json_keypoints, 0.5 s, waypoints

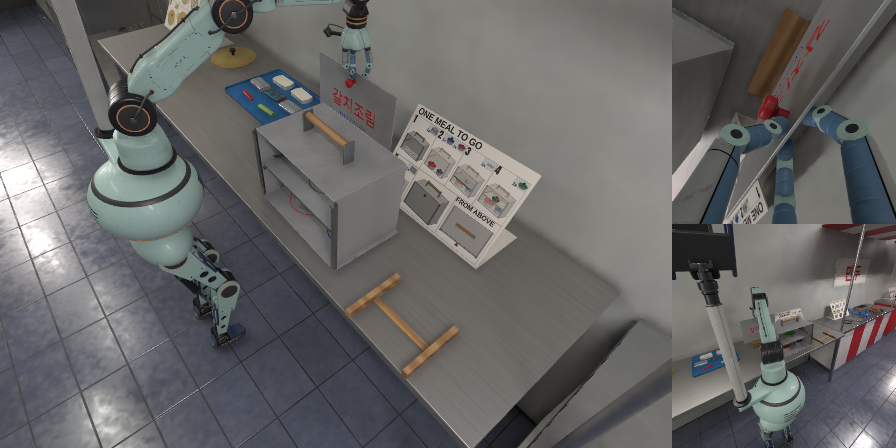R 619 -177 297, 0 0 -100, 100 1 0, 18, tips 0 -2 145, 19 13 149, -22 14 150. Base. Camera -165 -1133 938, 41 54 -73, 80 -59 1
{"arm": {"points": [619.4, -177.3, 417.4, 600.3, -177.4, 297.4, 638.4, -177.0, 297.4], "thumb": [0.0, -2.0, 144.9], "index": [19.2, 13.3, 149.1], "middle": [-21.7, 13.8, 149.6]}, "base": [0.0, 0.0, 0.000]}

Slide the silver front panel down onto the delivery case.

{"arm": {"points": [619.0, -178.1, 435.0, 599.0, -178.3, 315.1, 638.8, -177.8, 315.0], "thumb": [0.0, 7.0, 139.8], "index": [20.8, 6.7, 148.4], "middle": [-23.1, 9.0, 149.2]}, "base": [-0.2, 0.0, 0.000]}
